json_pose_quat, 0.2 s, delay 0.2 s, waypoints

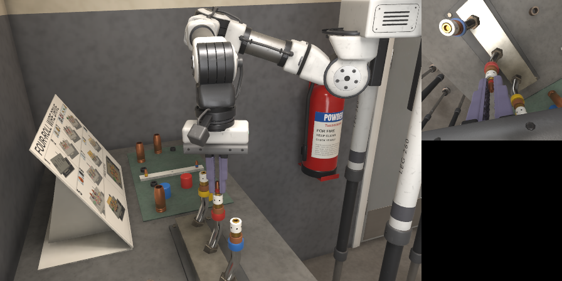R 557 321 178, 0 0 -100, 100 -5 0, 8. Base. Camera 534 868 494, 5 -92 -38, -100 -5 -3
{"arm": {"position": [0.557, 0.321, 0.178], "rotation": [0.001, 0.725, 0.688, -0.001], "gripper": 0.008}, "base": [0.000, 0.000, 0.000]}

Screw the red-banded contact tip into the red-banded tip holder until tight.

{"arm": {"rotation": [0.000, 0.953, 0.304, -0.001], "gripper": 0.005}, "base": [0.000, 0.000, 0.001]}
